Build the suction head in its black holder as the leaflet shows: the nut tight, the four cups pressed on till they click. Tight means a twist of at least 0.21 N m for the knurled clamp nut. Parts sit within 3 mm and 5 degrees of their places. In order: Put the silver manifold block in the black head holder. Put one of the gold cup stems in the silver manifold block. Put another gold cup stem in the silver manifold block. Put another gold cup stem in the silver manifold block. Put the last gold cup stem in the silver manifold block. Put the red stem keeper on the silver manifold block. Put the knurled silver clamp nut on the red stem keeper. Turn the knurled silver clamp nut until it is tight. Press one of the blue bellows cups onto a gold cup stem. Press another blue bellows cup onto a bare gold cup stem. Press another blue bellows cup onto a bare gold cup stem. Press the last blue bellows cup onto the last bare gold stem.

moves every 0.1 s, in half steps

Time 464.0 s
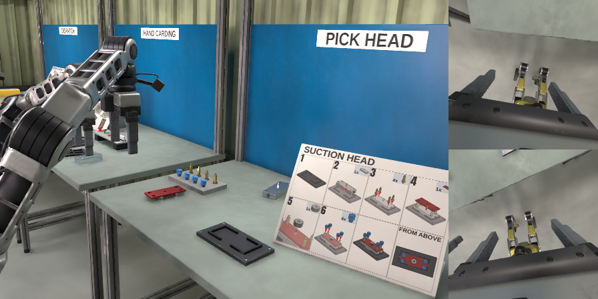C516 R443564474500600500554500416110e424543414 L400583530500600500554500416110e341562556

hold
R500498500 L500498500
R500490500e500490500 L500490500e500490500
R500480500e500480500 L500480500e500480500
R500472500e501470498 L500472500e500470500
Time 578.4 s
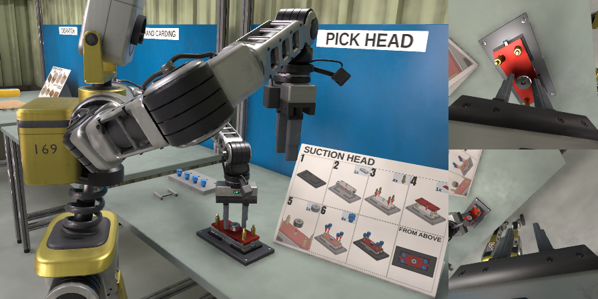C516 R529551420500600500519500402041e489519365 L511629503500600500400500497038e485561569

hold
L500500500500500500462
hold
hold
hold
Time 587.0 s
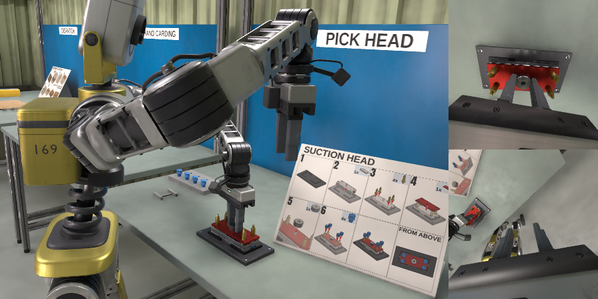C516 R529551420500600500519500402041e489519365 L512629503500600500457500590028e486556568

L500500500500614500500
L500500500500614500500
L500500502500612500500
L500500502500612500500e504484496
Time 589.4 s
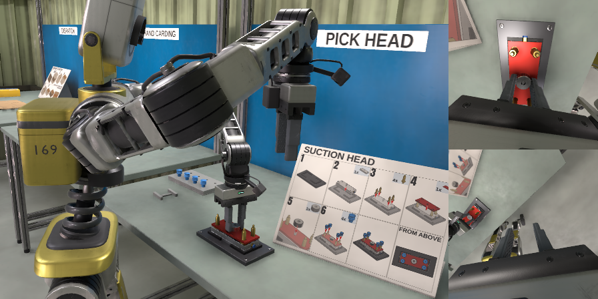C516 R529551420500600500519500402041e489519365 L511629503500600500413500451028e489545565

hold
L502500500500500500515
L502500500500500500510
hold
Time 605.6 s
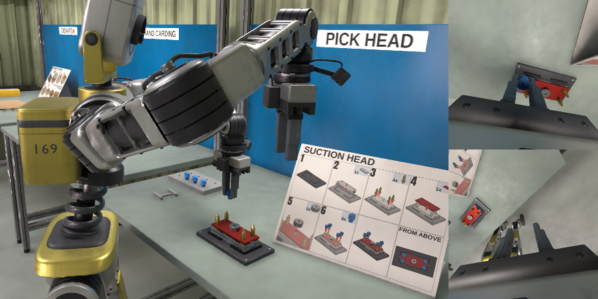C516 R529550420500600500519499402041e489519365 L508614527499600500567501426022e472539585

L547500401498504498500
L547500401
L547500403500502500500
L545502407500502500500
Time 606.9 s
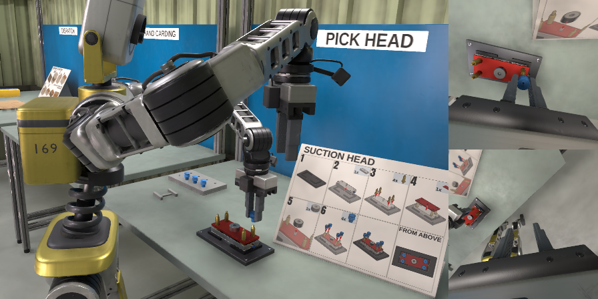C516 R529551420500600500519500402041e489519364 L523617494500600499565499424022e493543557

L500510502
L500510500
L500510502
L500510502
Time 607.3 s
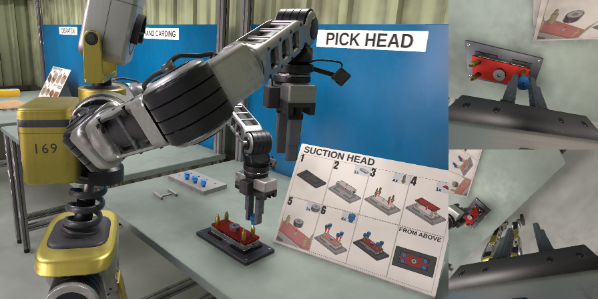C516 R529551420500600500519500402041e489519364 L523619495500600500565500424022e493544557

L500510500
L500510500
L502510500
L502510500
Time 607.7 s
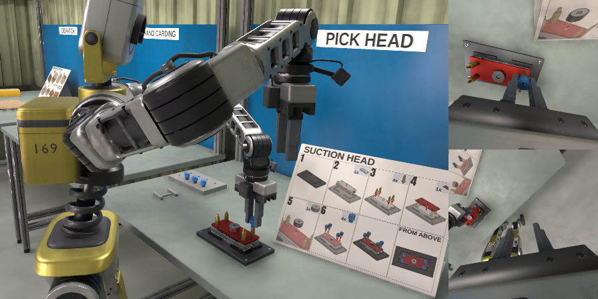C516 R529551420500600500519500402041e489519364 L523621495500600500565500424022e493545557

L502510500e502500498
L502512500e502498496
hold
hold
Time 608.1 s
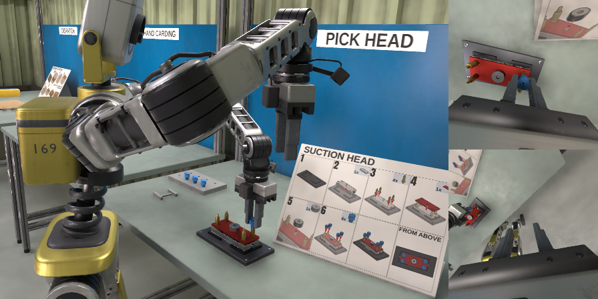C516 R528550420500600500519500402041e489519364 L523622495500600500565500424022e494544556

hold
L502506502
L502500502
L502498500
hold
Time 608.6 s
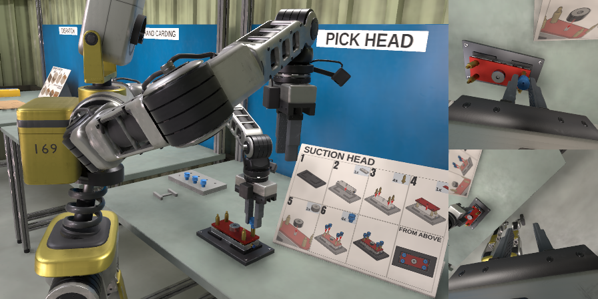C516 R529551420500600500519500402041e489519364 L523622495500600500565500424022e494544556

hold
L500498500500500500515
L500498500500500500510
hold
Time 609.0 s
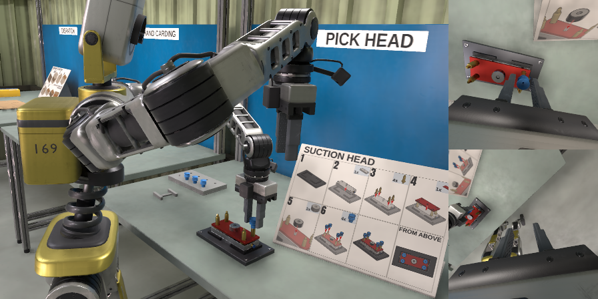C516 R529550420500600500519500402041e489519364 L523621495500600500565500424032e494544556

hold
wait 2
L500478502
L495456510500498500500
L483452539500494500500
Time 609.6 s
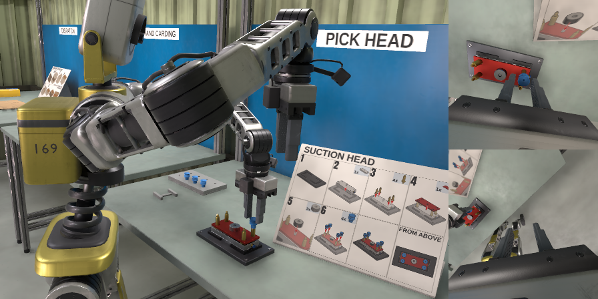C516 R529551420500600500519500402041e489519364 L523617495500600500566500424032e493542558

L469464572500490500500
L461480591500486500500
L457494599500486502500
L455500599500486502500
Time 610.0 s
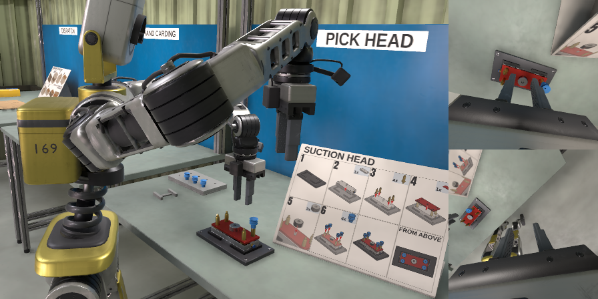C516 R529551420500600500519500402041e489519364 L515612513500600500572500431032e482538575

L455502599500486500506
L455502599502484500500e419494570
L455500599502484502500
L457498599500486502500
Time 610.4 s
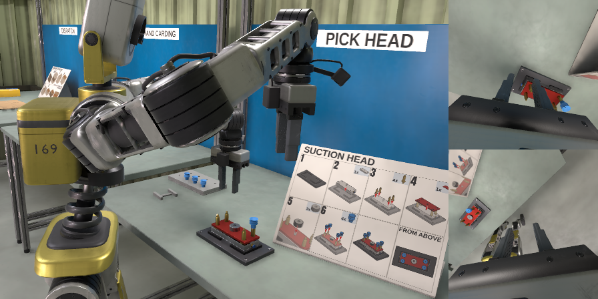C516 R529551420500600500519500402041e489519365 L506612534500600500579500439038e465538590

L456500601500486500500
L456500601502486500500
L455500599502484500500
L457500599502484500500
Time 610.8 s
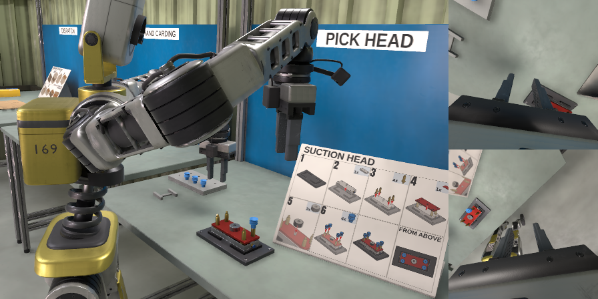C516 R529550420500600500519500402041e489519365 L496612556500600500585500448038e442541600

L457502599500486502500
L457500599500486502500
L454500601502486500500
L457500599502486500500
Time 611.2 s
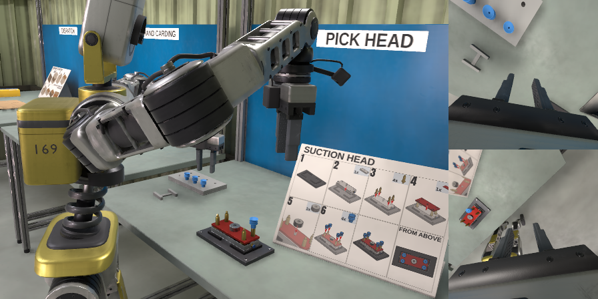C516 R529551420500600500519500402041e489519365 L487612577500600500591500457038e420545602

L457500599500484500500
L457500599500484500500
L454500601502486500500e443518484
L454500601502486500500e455518487
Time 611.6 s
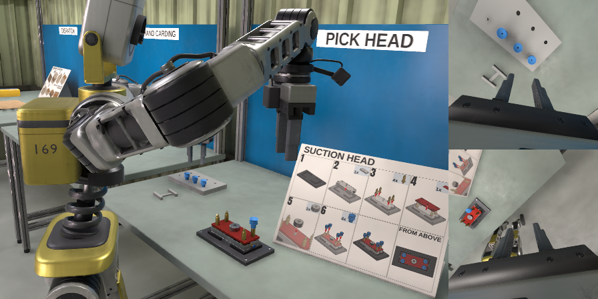C516 R529550420500600500519500402041e489519364 L477612599500600500595500468038e406549600

L459504597500486500500e467514490
L462526585500486502500
L469546570502488500500
L481554543
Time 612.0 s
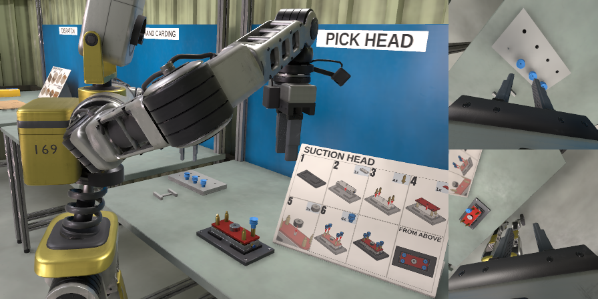C516 R529551420500600500519500402041e489519365 L469617617500600499597500477038e400550598

L493548516
L500528502
L500510500
hold
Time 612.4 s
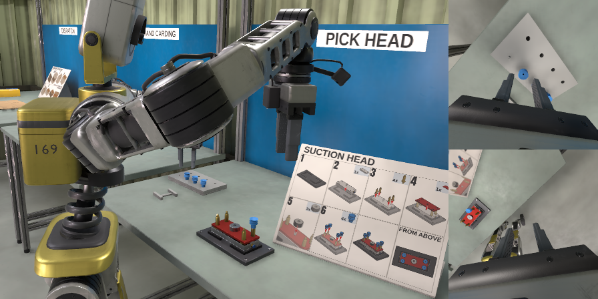C516 R529551420500600500519500402041e489519365 L468623619500600500598500478038e401550599

hold
L500514500
L502528500
L502536500
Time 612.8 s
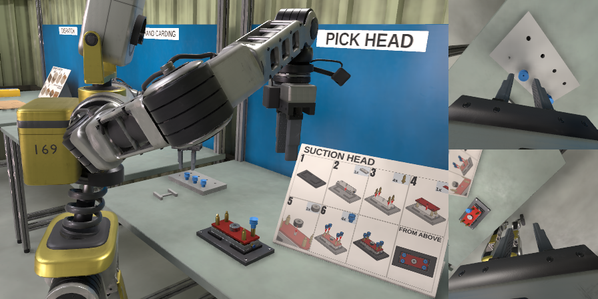C516 R529551420500600500519500402041e489519365 L468626619500600500598500478038e402550599

L500536500
L500534500
L500528500
L500516500
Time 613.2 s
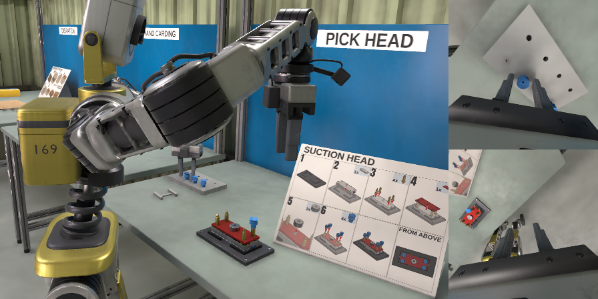C516 R529551420500600500519500402041e489519365 L468634619500600500597500478038e405549600

hold
hold
L500500500500500500462
hold
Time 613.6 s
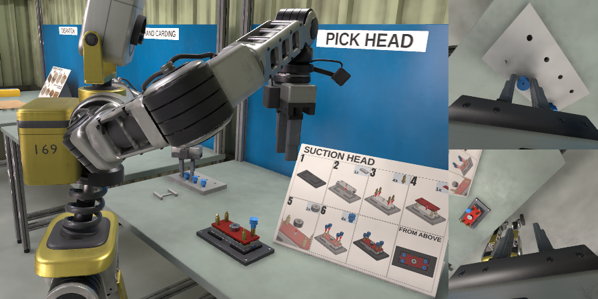C516 R529551420500600500519500402041e489519365 L468634619500600500598500478022e405549600

hold
hold
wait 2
L500476500
L500450500
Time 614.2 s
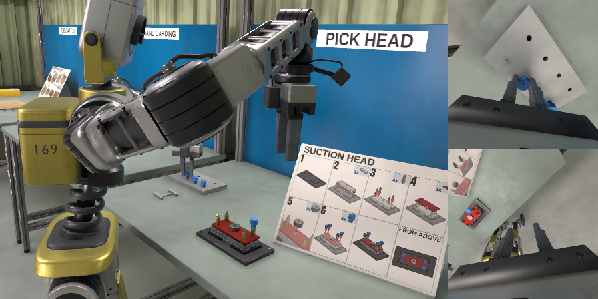C516 R529551420500600500519500402041e489519365 L468631619500600500598500478022e405549600

L500420498
L505406490
L515414465
L525434436500502502500e504504500
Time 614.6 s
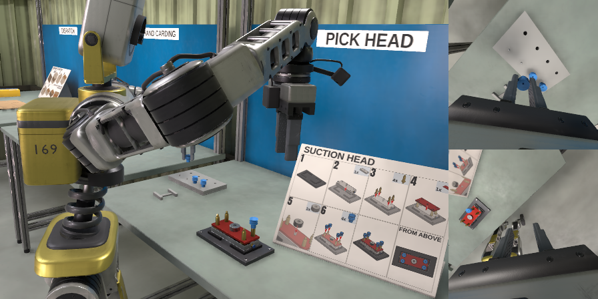C516 R529550420500600500519500402041e489519365 L470613614500600501598500478022e400549598

L532462414e518502505
L537486402500502500500e527496508
L538500396498504500500e537488513
L540500397e547486514
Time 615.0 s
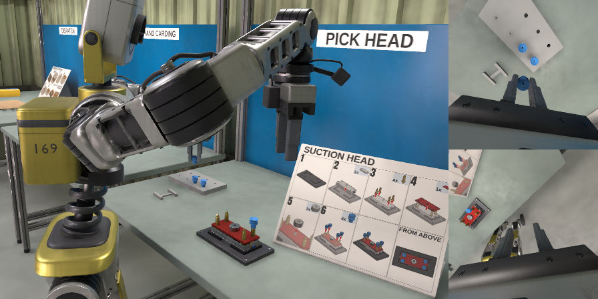C516 R529551420500600500519500402041e489519364 L478610593500600501597500475022e405548600

L538500396498502500500
L538500398500502500500
L540500399
L540500397498502500500e590480503
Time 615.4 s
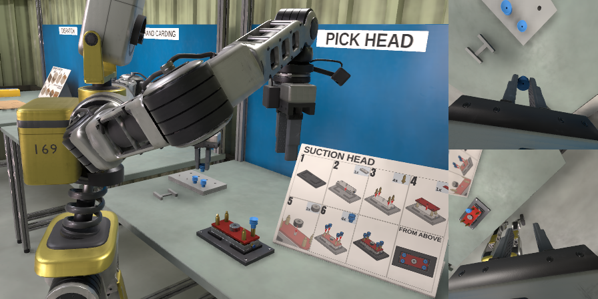C516 R529550420500600500519500402041e489519365 L486610571500600501597501474022e420545602

L540500397498504500500e594476499
L540500399e601476491
L538500398500502500500e610480480
L538500398498502500500e608482472
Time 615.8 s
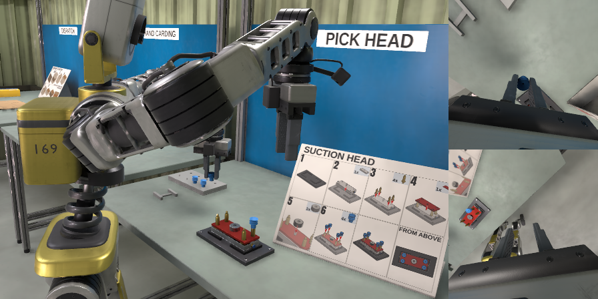C516 R529550420500600500519500402041e489519365 L494610549500600501596501472022e442540600

L538500396498502500500e611484458
L540500399498502500500
L540500399500504498500
L540500399
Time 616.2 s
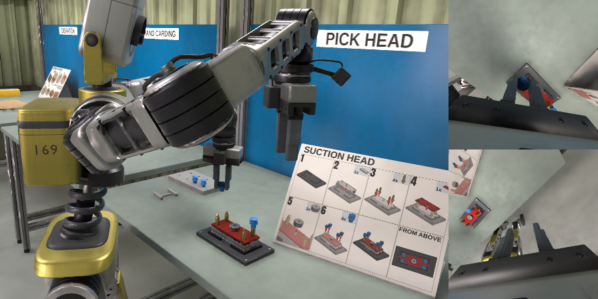C516 R529550420500600500519500402041e489519365 L503610528500600501595501470022e465538590

L538500398500502500500
L540500397498502500500
L540500397498504500500e574498415
L538500398
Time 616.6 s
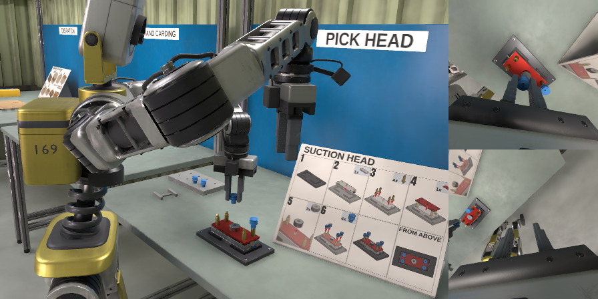C516 R529550420500600500519499402041e489519365 L511610506499600501595501468022e484538573

L537506402
L535518408498502498500
L525530440
L510538473
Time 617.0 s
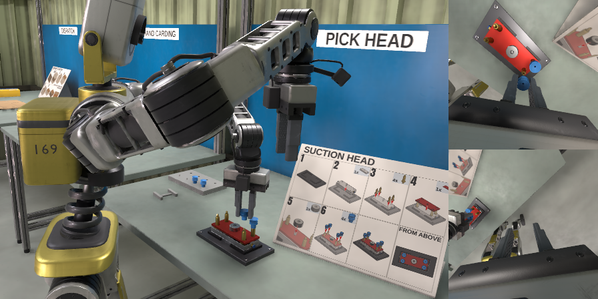C516 R529551420500600500519500402041e489519365 L517615489500600500595500468022e494541556

L502526494500500500500
L502510500
hold
hold
hold
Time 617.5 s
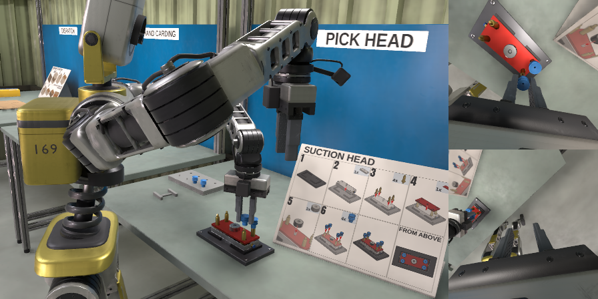C516 R529551420500600500519500402041e489519365 L517617489500600501595500467022e494543554

L500504502
L500510502
L500512502
L500512500
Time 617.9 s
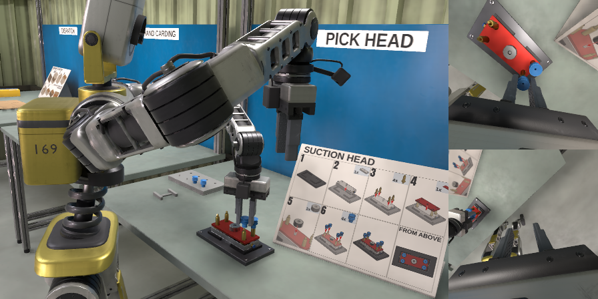C516 R529551420500600500519500402041e489519365 L517619489500600501595500468022e494544555

L500512500
L500510500
L500510500
L500512500
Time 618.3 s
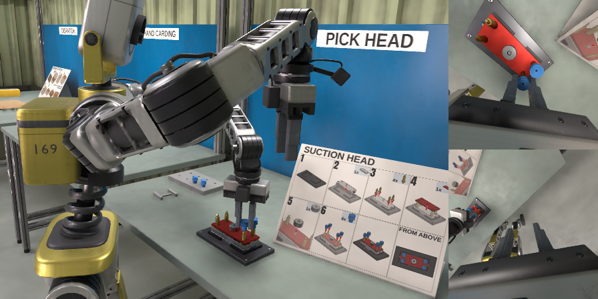C516 R529550420500600500519500402041e489519365 L517621489500600501595501467022e494545554

L500512500
L500510500
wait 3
L500504500
L500500500
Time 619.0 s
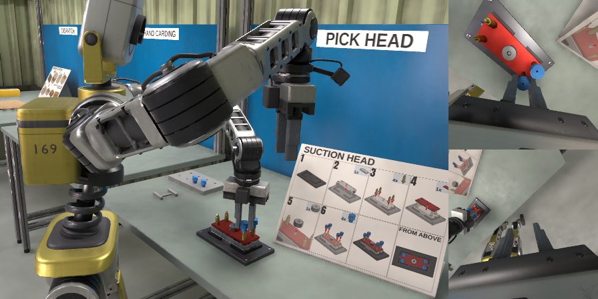C516 R528551420500600500519500402041e489519364 L517622489500600501595501467022e494546554

L502498500
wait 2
L500498500
L500498500500500500514
L500498500500500500510
hold
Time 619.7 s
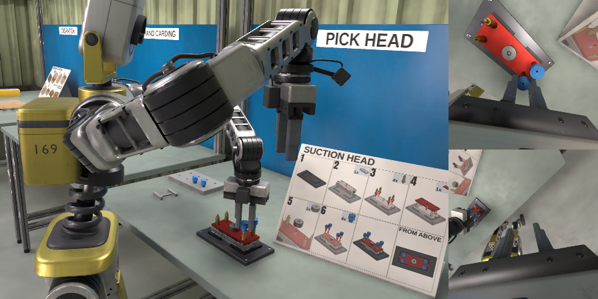C516 R529551420500600500519500402041e489519365 L517622489499600501595501468022e494546554

hold
hold
hold
hold
hold
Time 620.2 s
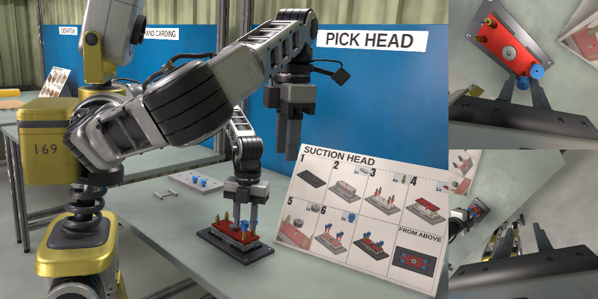C516 R529551420500600500519500402041e489519365 L517621489499600501595501468032e494546554

L500476504
L497454512
L487452541
L472466574500498500500e462468573
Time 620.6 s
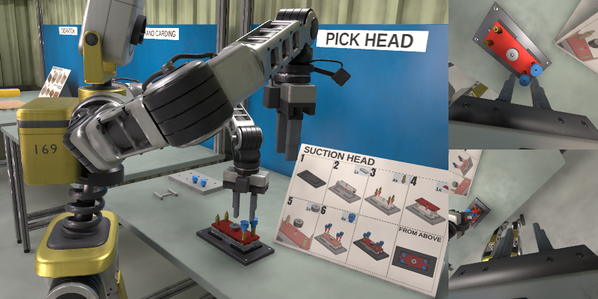C516 R529551420500600500519500402041e489519365 L516614493500600501595501467032e492541559

L467480598500496500500
L464494604
L464502606500498502500
L464500606500498502506
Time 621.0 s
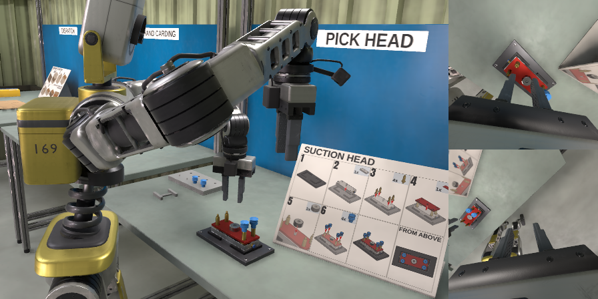C516 R529551420500600500519500402041e489519364 L509612515500600500595500470032e479539578

L464500606500496500500
L464500606
L464500606502498500500e401500563
L466500606502498500500e400502551
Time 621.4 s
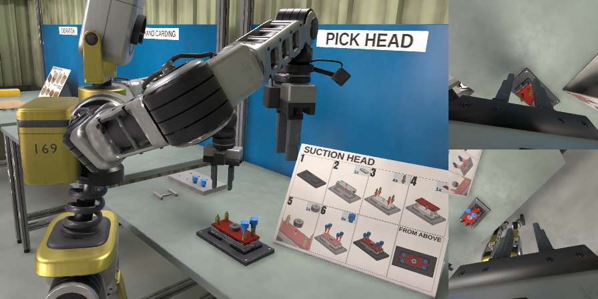C516 R529550420500600500519500402041e489519364 L501612537500600500596500471038e459539594

L464500606e399508541
L464502606500496502500
L464500606
L464502606
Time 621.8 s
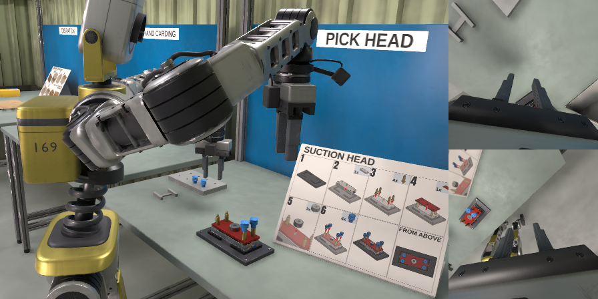C516 R529551420500600500519500402041e489519364 L493612560500600500596500473038e436542601

L466498604502498500500
L466500606502496500500
L464500606
L464500606500498500500e430518493
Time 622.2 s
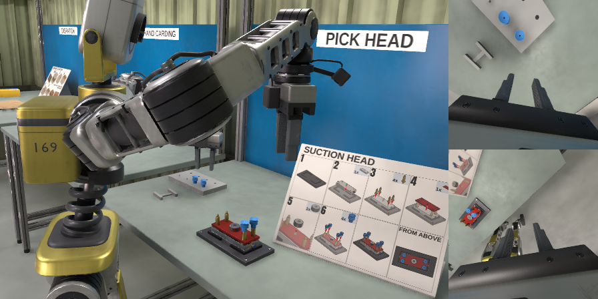C516 R529551420500600500519500402041e489519364 L486612583500600500597500475038e417545602

L464500606500496500500e443518490
L466504604e455516489
L469524592502498500500
L474546574502498500500
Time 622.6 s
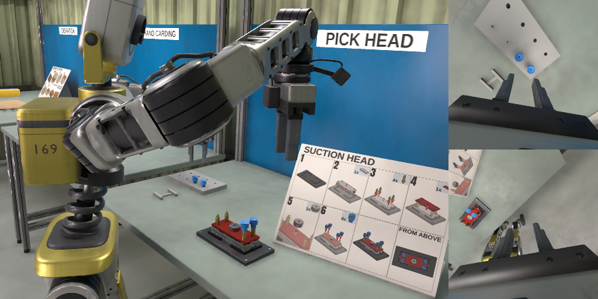C516 R529550420500600500519500402041e489519365 L479614604500600500597500477038e407548600

L485556545
L495552518
L500530502
hold
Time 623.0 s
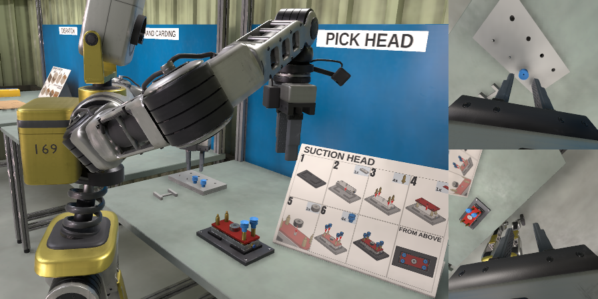C516 R529551420500600500519500402041e489519365 L476624610500600500597500478038e408548600

L500500498
hold
L500502500
L500514500
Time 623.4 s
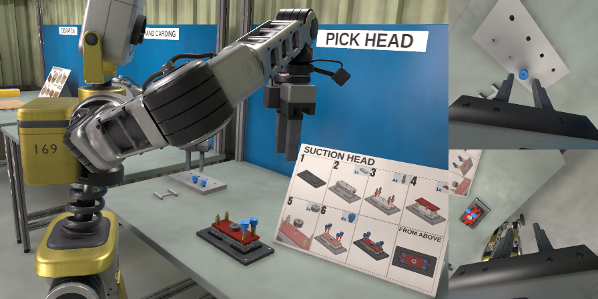C516 R529551420500600500519500402041e489519365 L476624610500600500597500478038e408548600

L502526500
L502534498
L500536498
L500534500
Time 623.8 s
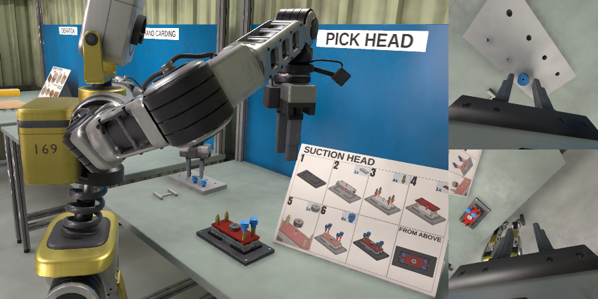C516 R529551420500600500519500402041e489519365 L477631610500600500598500478038e411548601

L500528500
L500516500
L500504500
hold
L500500500500500500462
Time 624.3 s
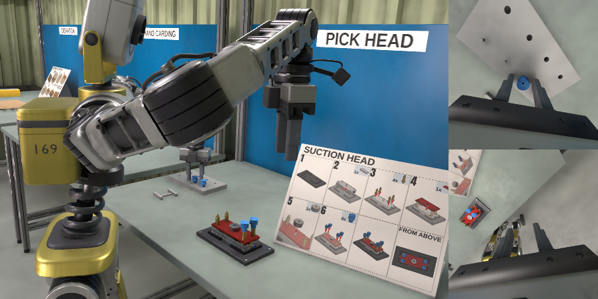C516 R529551420500600500519500402041e489519365 L477634610500600500598500478038e412548601

L500500500
hold
hold
hold
hold
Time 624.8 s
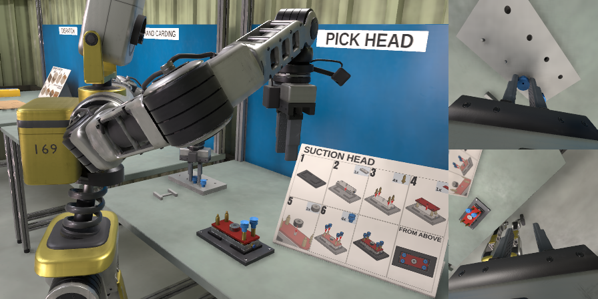C516 R529551420500600500519500402041e489519365 L477634610500600500598500478022e412548601

L500476500
L500448498
L503422488
L506412472
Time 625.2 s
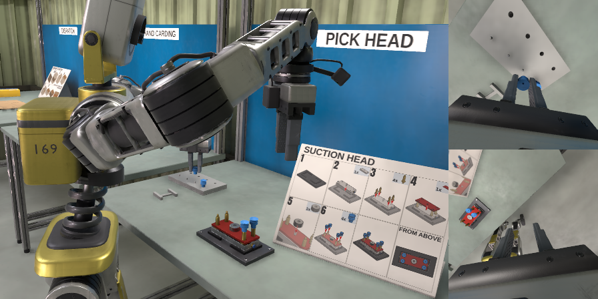C516 R529551420500600500519500402041e489519365 L477622608500600500597500478022e408548601

L514432441500502500500
L521462411500504502500
L526484396
L526496392498504500500
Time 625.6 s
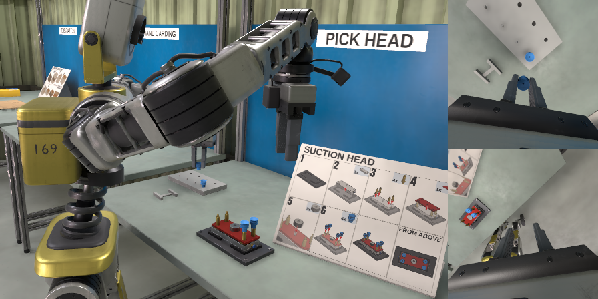C516 R529551420500600500519500402041e489519365 L481614589500600501597500476022e410547601

L524500389
L524500389498504500500
Re500500500 L524500391e578482504
L524500391500502500500
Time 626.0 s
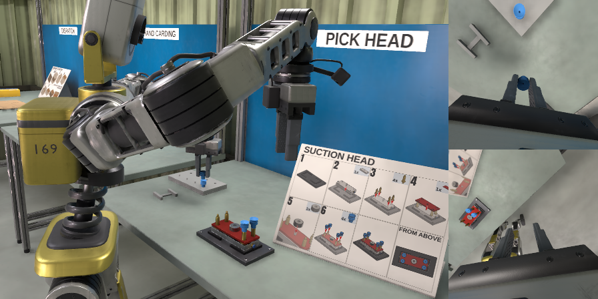C516 R529551420500600500519500402041e489519365 L487614566500600501596500473022e424545602

L526498394500502500500
L524502389498504500500
L524500391498504500500
L524500391498504500500e611486464
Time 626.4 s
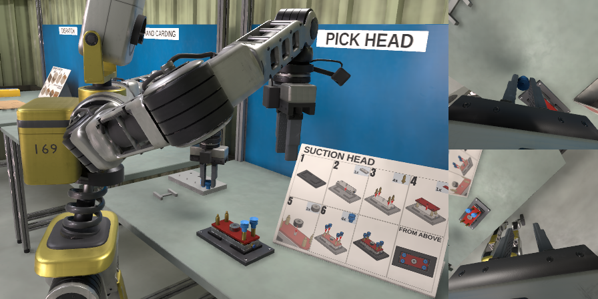C516 R529550420500600500519499402041e489519365 L492614543500600501596501471022e447541599

L526500392e612486452
L524500391500502500500e611492440
L524500391500504500500e603500431
L524502397e592502427
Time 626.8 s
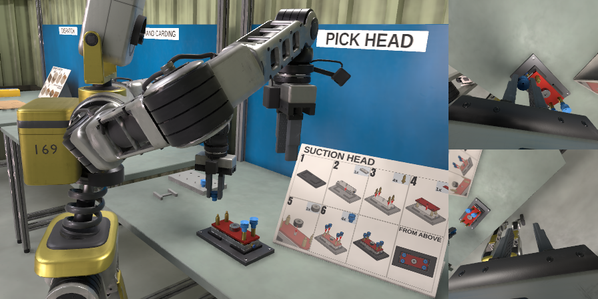C516 R529551420500600500519500402041e489519365 L497614520499600501595501469022e471539586

L518510421498502500500e567504439
L512516449498502498500
L506512476
hold
